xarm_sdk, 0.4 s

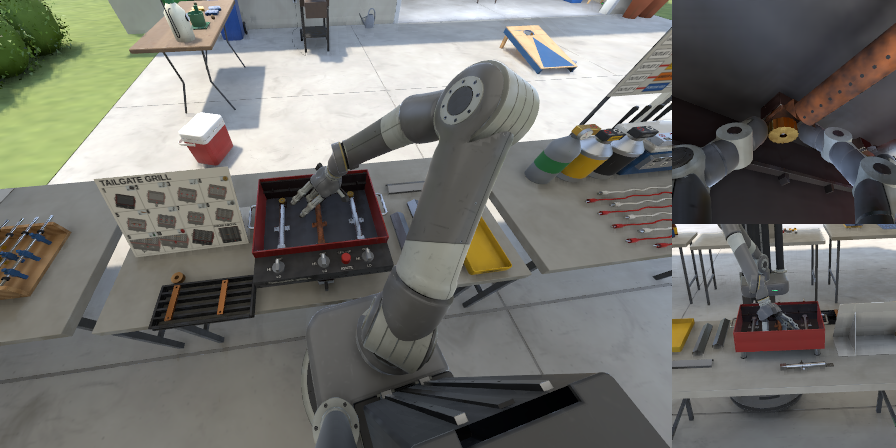R 621 52 94, 32 30 -90, -50 86 11, 26, tips 0 -26 176, 30 100 173, 0 23 178, -30 98 175. Base. Head -15 55. Camera 10 138 773, 55 -15 -82, -26 -97 0
arm.set_servo_cartesian([621.1, 52.4, 93.7, 173.3, 25.1, -152.3])
arm.set_gripper_position(145)
arm.move_thumb(0.0, -26.4, 175.7)
arm.move_index(30.3, 100.4, 172.8)
arm.move_middle(0.0, 22.8, 178.3)
arm.move_ring(-30.3, 98.0, 174.9)
base.move(0.0, 0.0, 0.0)
head.move(-15.0, 55.0)

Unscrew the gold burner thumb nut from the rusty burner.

arm.set_servo_cartesian([620.9, 52.4, 93.4, 173.2, 25.1, -152.7])
arm.set_gripper_position(203)
arm.move_thumb(0.0, -31.2, 175.8)
arm.move_index(30.3, 123.4, 158.2)
arm.move_middle(0.0, 29.4, 178.3)
arm.move_ring(-30.3, 123.2, 158.2)
head.move(-15.2, 55.0)
